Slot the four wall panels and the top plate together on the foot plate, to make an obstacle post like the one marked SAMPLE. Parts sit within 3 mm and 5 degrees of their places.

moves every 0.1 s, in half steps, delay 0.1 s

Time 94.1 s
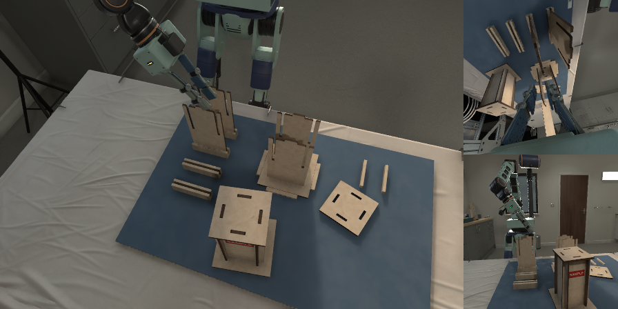C558 R468638377556580480532501595024e461533456

R425508531491500471500
R425516531490500469500
R428524532491500471500e421560493
R430530532490500472500e422568494
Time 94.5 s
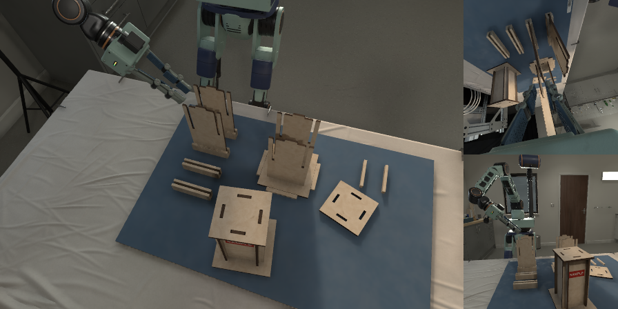C558 R451640384573564474533501595024e444544456

R438536528488500471500
R442544525489500468500
R463550515489500468500
R485556507490500469500
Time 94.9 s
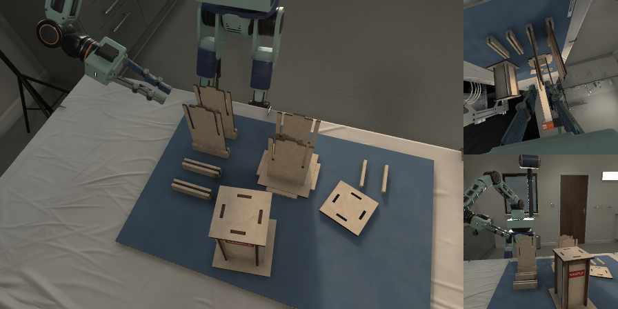C558 R438649390585543470533501595024e426564455

R498568501491500471500
R503580497490502472500
R504584499490502472500
R506582501491502474500
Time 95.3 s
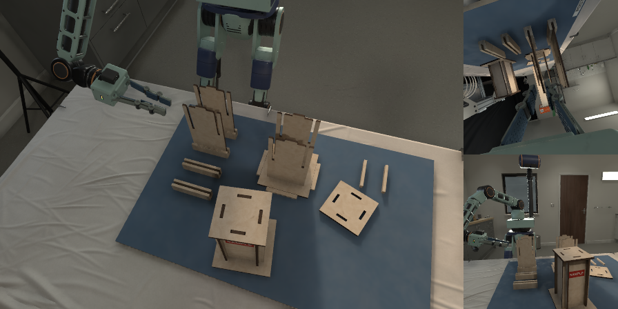C558 R437665390593520468533501595024e417591455

R515582496492502478500
R521578491493502482500
R525558490494502487500
R525538492498502491500
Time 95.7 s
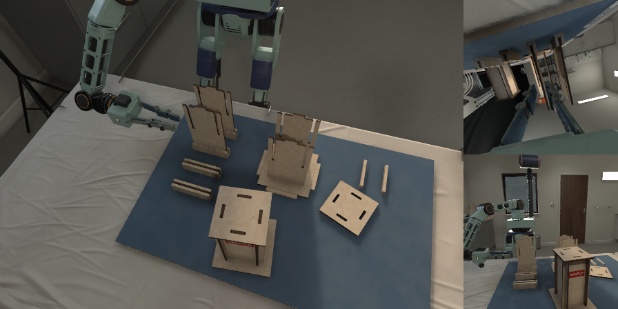C558 R441682389594503467533501595024e418617456

R516520494
R506508498500500500500
hold
hold
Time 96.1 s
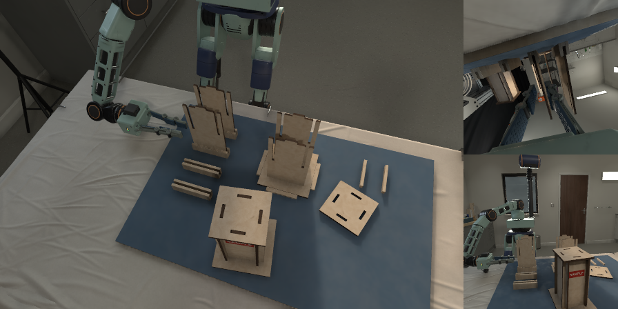C558 R443685388594500467533501594024e419621455

hold
R504498499
R510498497500500500497
R516496494
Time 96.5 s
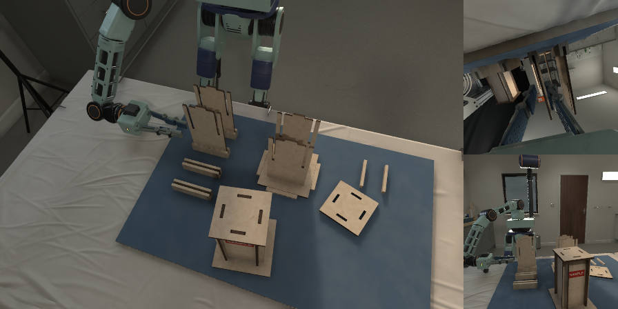C558 R444685388594500467533501594024e419620455

R522496495498500501495
R522496495
R522496495
R518496493
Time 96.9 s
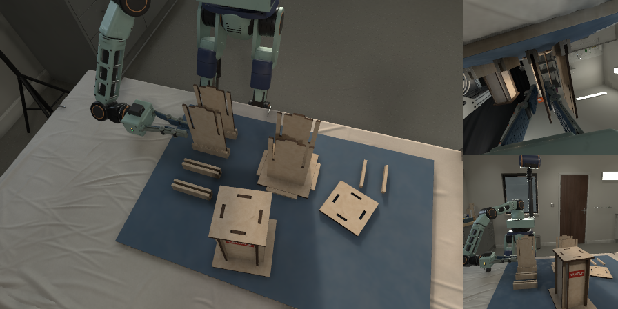C558 R449685387594500467533502594019e419616453

R512498495
R506500498
hold
hold
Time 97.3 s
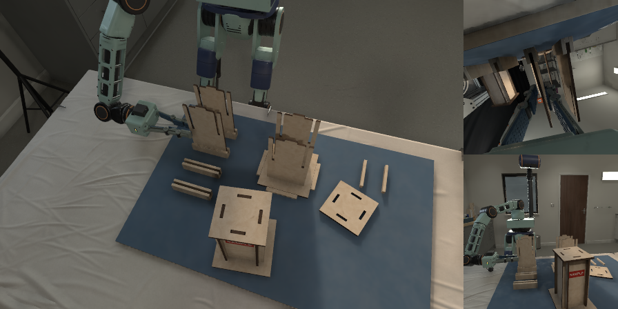C558 R451684386594500467533502594019e420615453

R502500499
R503500497502500499481
R503500497
hold
hold
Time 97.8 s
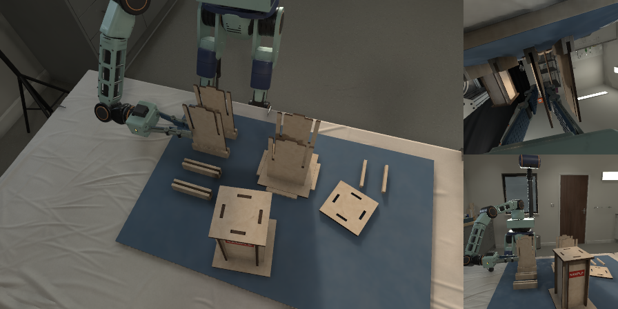C558 R451684386594500467533501594008e420615452

hold
hold
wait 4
R500494500
R501488502
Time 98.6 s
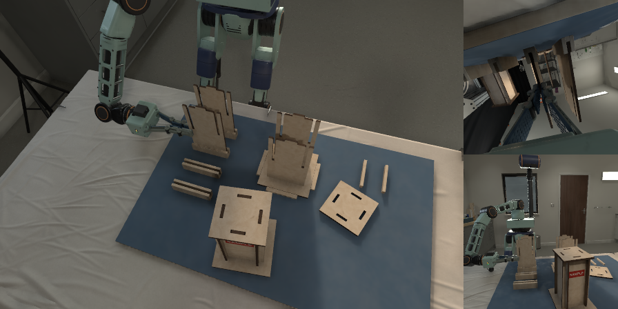C558 R451684386594500467533501594005e420615452

R500482500
R500478500
R500478500
R500476500
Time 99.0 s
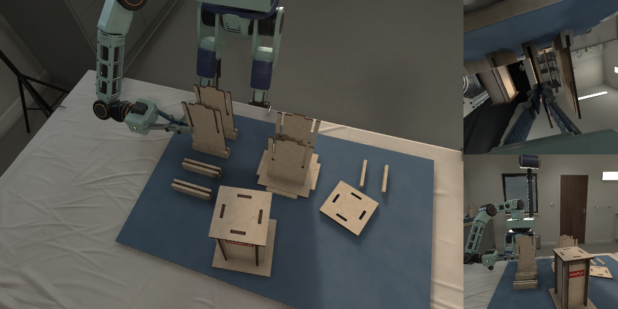C558 R451680386594500467533501594005e419610452

R500476500e505474493
R500476500e502476496
R503474500e499476498
R500468500
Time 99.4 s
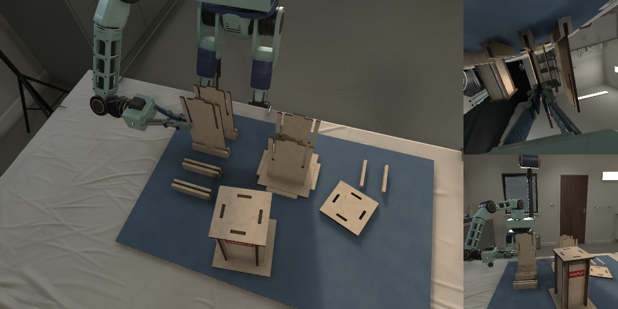C558 R452675386594500467533501594005e419604452

R500454500
R498442501
R500436500
R502434499
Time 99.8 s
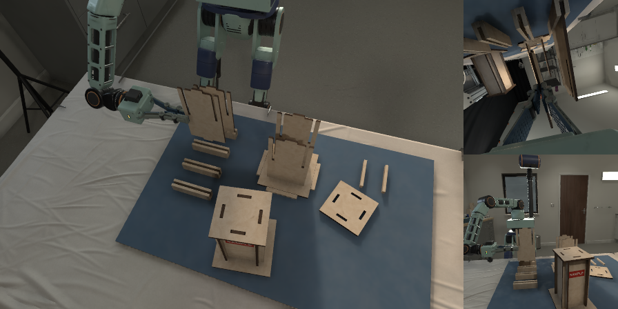C558 R451664386594500466534501594005e419592452

R500436500
R498438501
R500438500
R500436500
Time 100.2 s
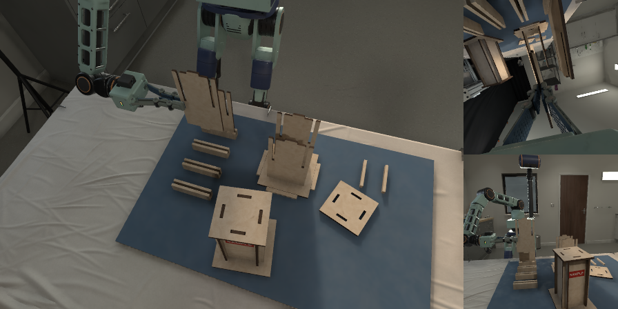C558 R451650386594500467533501594005e419580454

R500436500
R498438501
R500436500
R500438500
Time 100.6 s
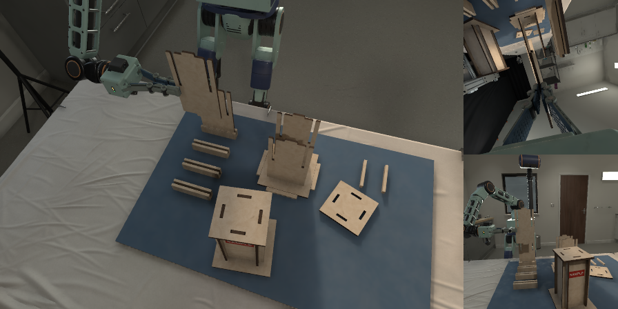C558 R451634386594500467533501594005e421569457

R500452500
R500466500
R500482500499500498500
hold
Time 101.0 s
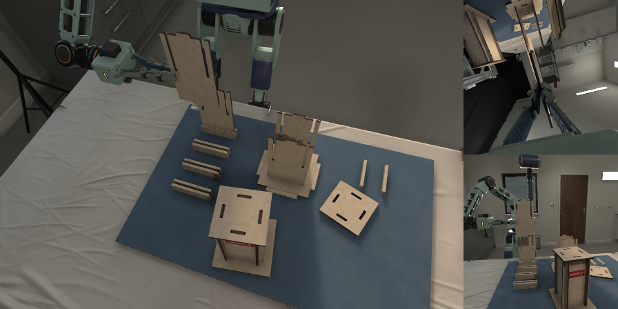C558 R452627386594500467533501594005e423563459

hold
hold
R512494490498500507500e516482492
R526488478496500517500
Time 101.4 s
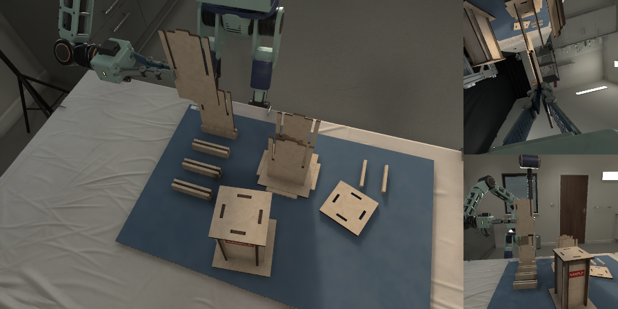C558 R452626386594500467533502594005e424562459

R544482466493500526500
R553478461491502533500
R558474460490502535500
R556474461488502536500
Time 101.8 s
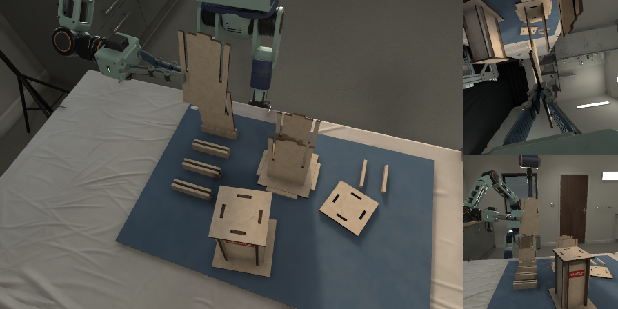C558 R462622378592518465532514594005e435549458

R551476465487502534500
R550476469486502533500
R547476469484502534500
R544478469484502534500
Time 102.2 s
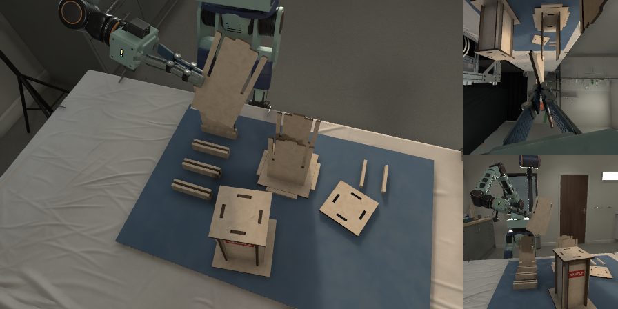C558 R473616371584538461528532591005e448535461

R543478470483502533500
R541480471483502533500
R539480472483502533500
R537482472482502531500
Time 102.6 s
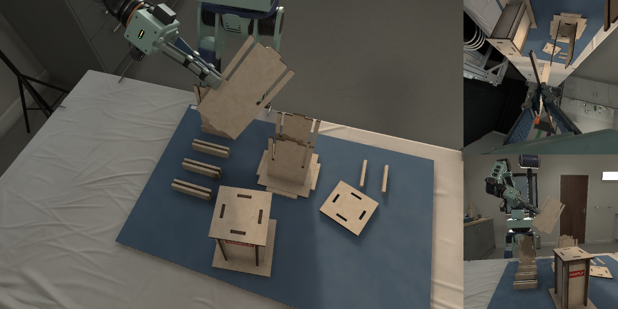C558 R483612364571553454518549585005e460526466

R535482471482502531500
R534482469480502532500
R534484472480504532500
R531486474482504531500
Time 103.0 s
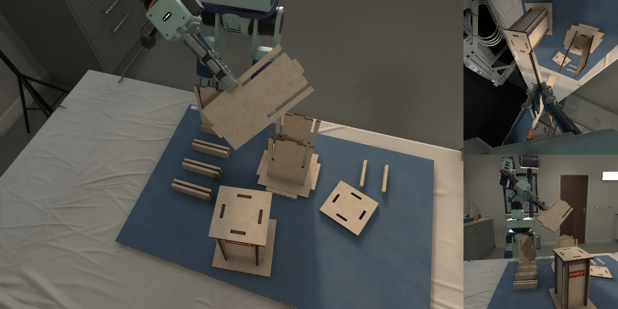C558 R491608357557561445506564577005e469521471

R531486474482502531500
R529488476480502532500
R530490480480504532500
R530490483483504533500
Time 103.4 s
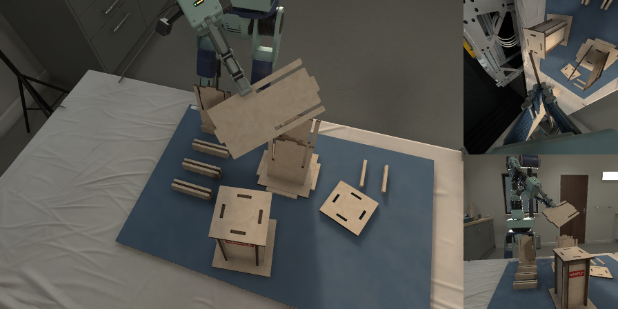C558 R498605352540564434490574566005e476518475

R529492488483502533500
R528492493483502533500
R526494500484502534500
R525494505484504534500
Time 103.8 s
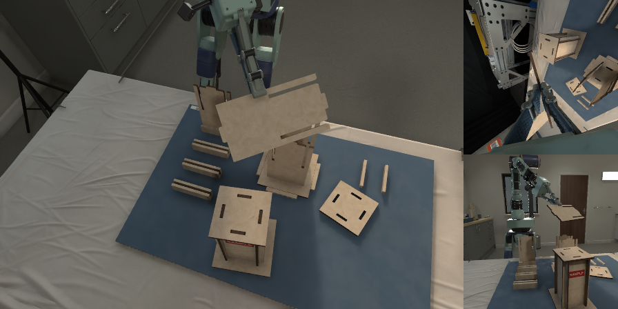C558 R505604350522563425472577557005e483516478

R526494509486504533500
R523496515486502533500
R521496519487502534500e551498520
R516500523487502534500
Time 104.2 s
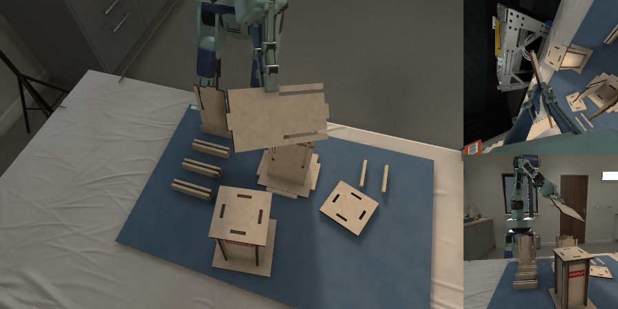C558 R510603353504557418453574549005e494515482

R520500525488502536500
R516502526488504536500
R519504526490502535500
R522506523491500536500
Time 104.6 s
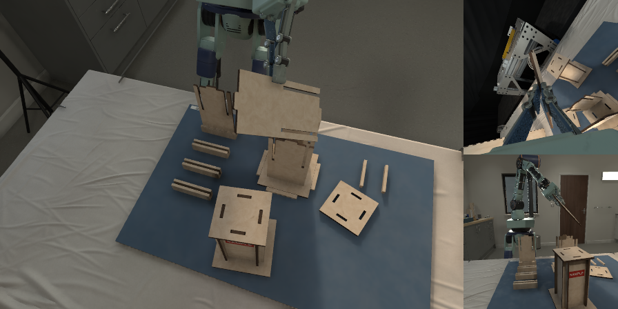C558 R514603358488548413436563544005e500515484

R524508522491500536500
R525510518490502535500
R530514517488500536500
R534514516489500537500
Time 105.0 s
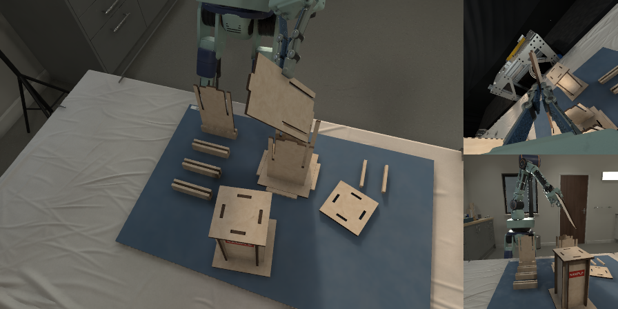C558 R520605363476537410421546540005e508519480

R538516518491500536500
R544518518490500535500
R547518518488498536500
R548520520488498536500
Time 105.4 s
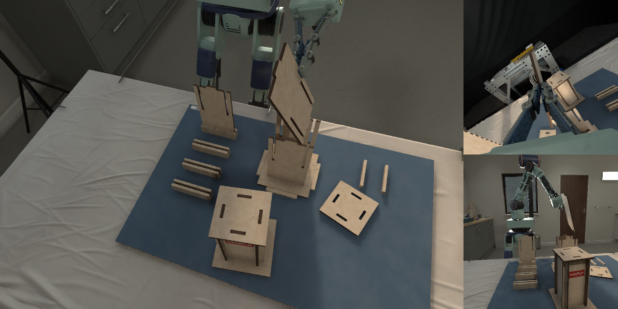C558 R529609367468522408411525537005e520526474

R549522524488498533500
R550522526488496533500e570550491
R545518523489496527500
R533512517493498519500
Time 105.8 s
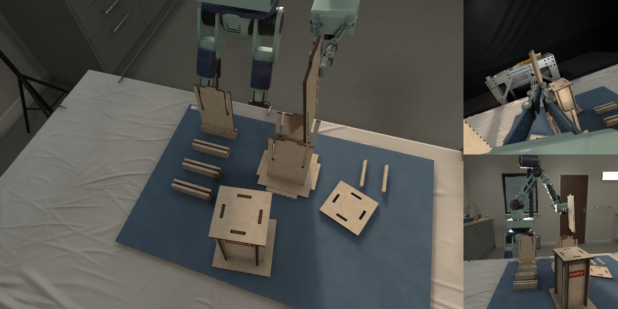C558 R540614372467505406406504533005e535536472

R513506510495500509500
R503502503
hold
hold
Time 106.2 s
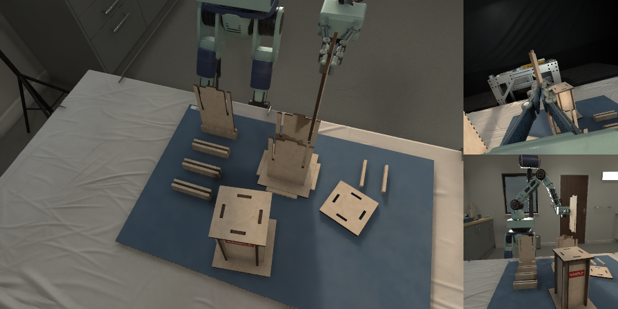C558 R543615374467500406406499533005e537538472

hold
R500506500501500502500
R500512500
R500520500
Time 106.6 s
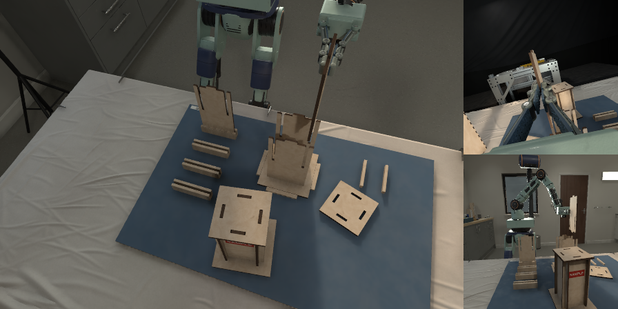C558 R542617374467500406406499533005e538539471

R500524500
R500526500
R500524500
R500520500
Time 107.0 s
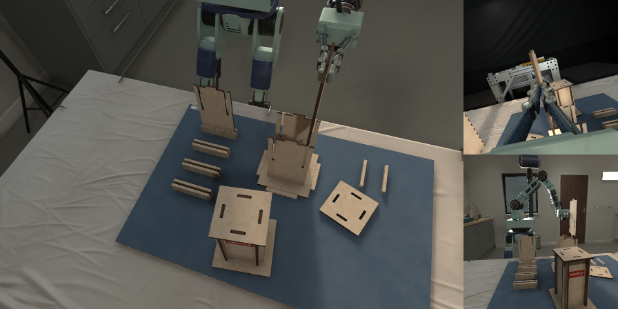C558 R542622374467500406406499533005e540543469

R500514500
hold
R500502500
hold
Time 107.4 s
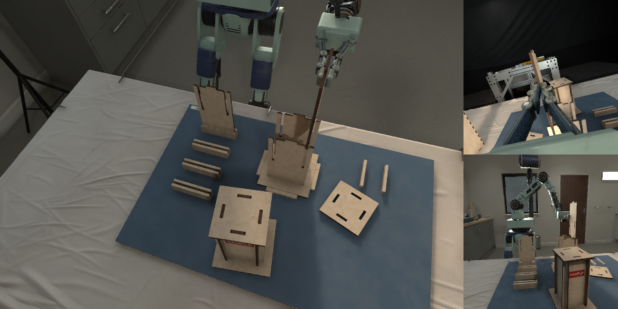C558 R542624374467500406406499533005e541544468

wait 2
R500500500
R500504500498500501500
R500508500
R500508500
R500508500
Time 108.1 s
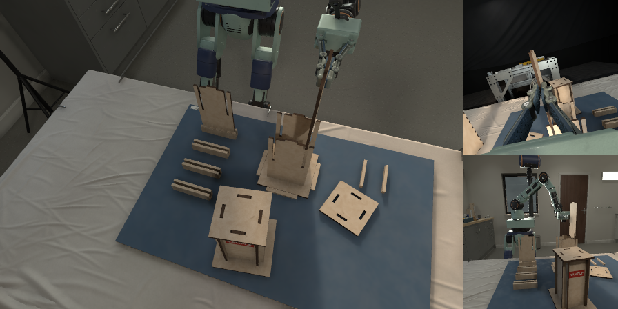C558 R542625374467500406406498533005e542545468

R500508500
R500506500
R500506500
R500506500
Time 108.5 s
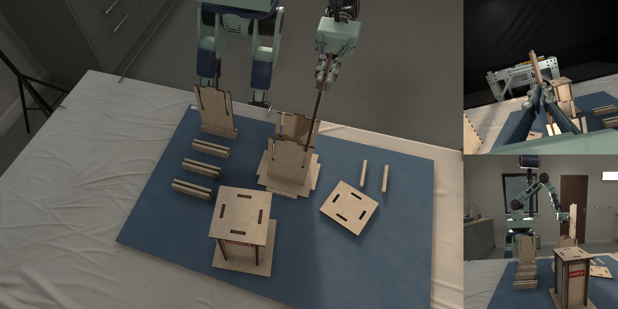C558 R542627374467500406406498533005e543547467

R500508500
R500510500
R500510500
R500510500
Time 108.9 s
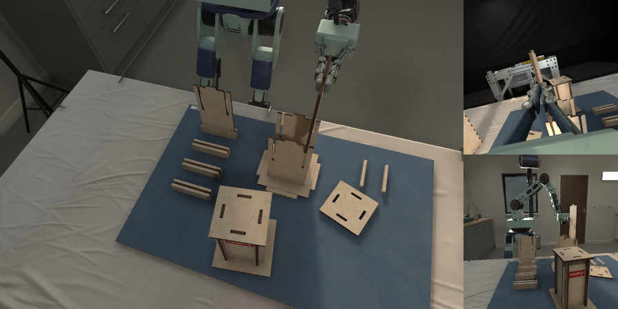C558 R543629374467500406406498533005e544548466

R500510500
R500510500
R500510500
R500512500
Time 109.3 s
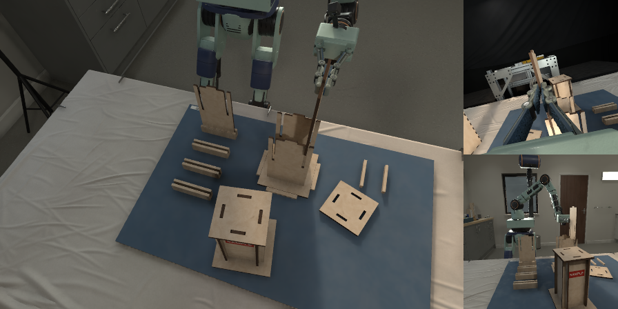C558 R542632374467500406406498533005e545550466

R500512500
R500510500
R500510500
R500510500
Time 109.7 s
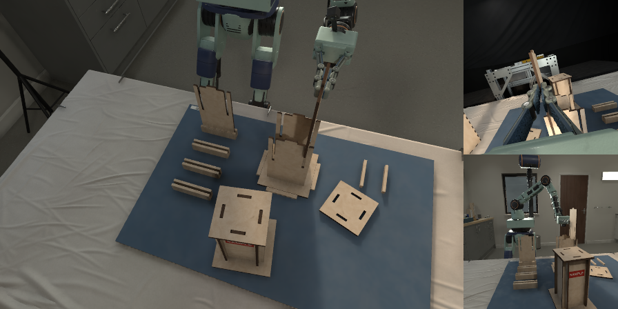C558 R542634374467500406406498533005e546552465

R500510500
R500512500
R500512500
R500510500
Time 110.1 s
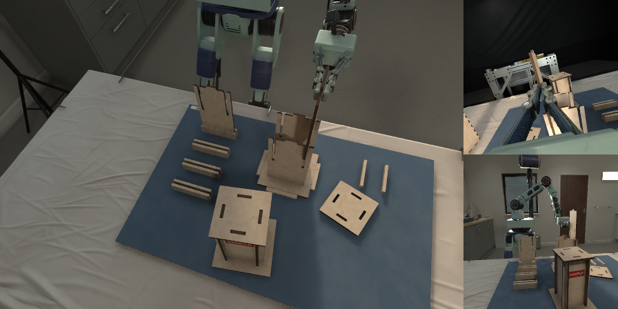C558 R542636374467500406406498533005e546554464

R500510500
R500510500
R500510500
R500510500
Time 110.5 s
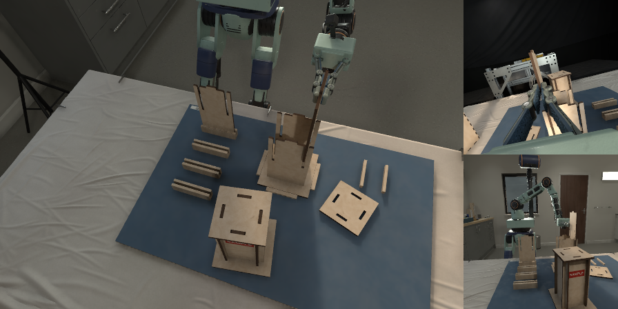C558 R542639374467500406406498533005e547556463

R500510500
R500510500
R501512502
R501512502
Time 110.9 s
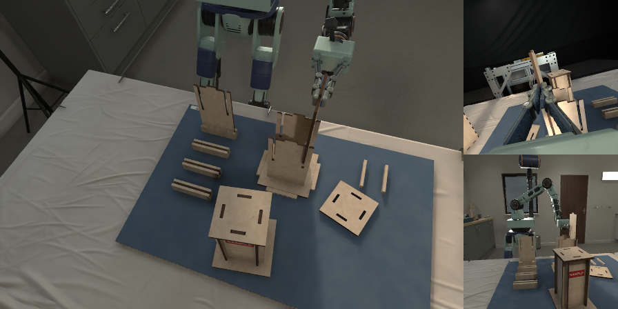C558 R542641374467500406406499533005e548558462

R500510500
R500510500
R498512501
R498512501
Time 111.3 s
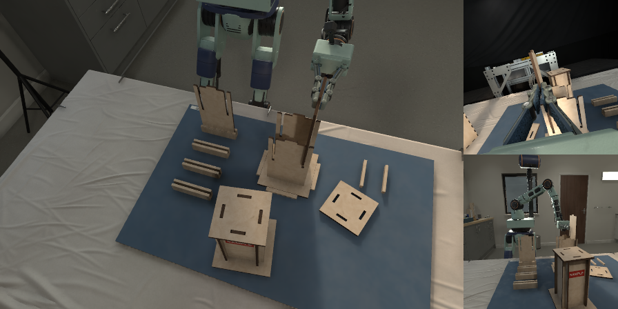C558 R543644374467500406406498533005e549560462

R500510500
R500510500
R500510500
R500510500
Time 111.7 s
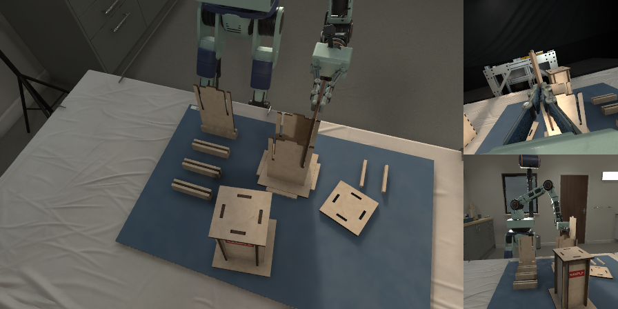C558 R542646374467500406406498533005e550563461

R500510500
R500510500
R500510500
R500508500
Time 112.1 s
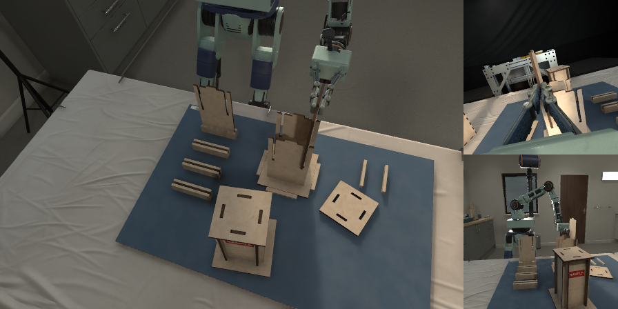C558 R542648374467500406406498533005e550565460

hold
hold
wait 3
R500502500
R500504500497498500500
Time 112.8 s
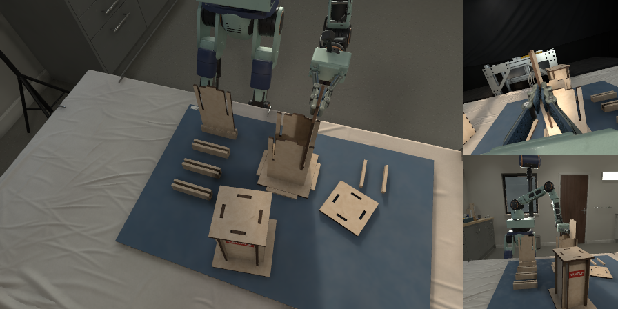C558 R542649374467500406406498533005e550565460

R501506502
R501508502
R500506500
R500504500
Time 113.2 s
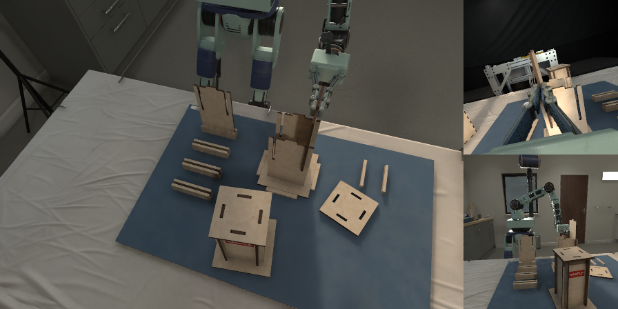C558 R543651374468499405405499532005e551567460

R500504500
R500506500
R500506500
R500506500
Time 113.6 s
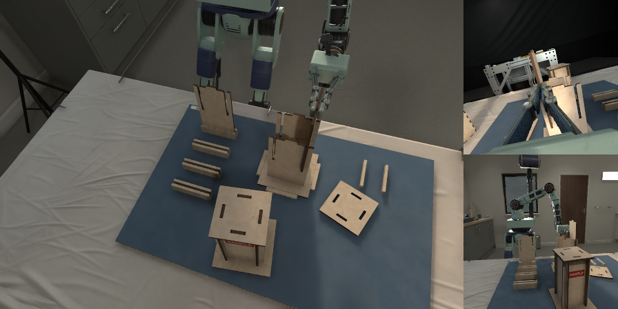C558 R542652374468499405405499532005e551568460

R500506500
R500506500
R500506500
R500508500
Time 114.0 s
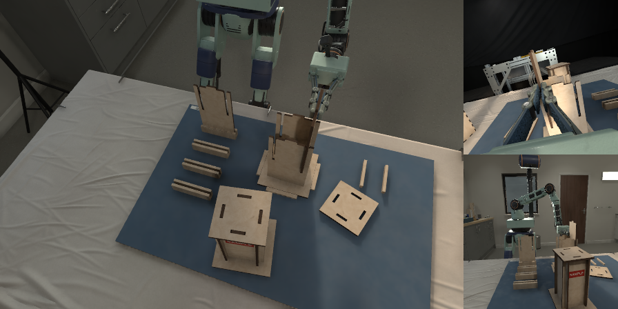C558 R542653374468499405405499532005e552569459

R500510500
R500512500
R500512500
R500510500
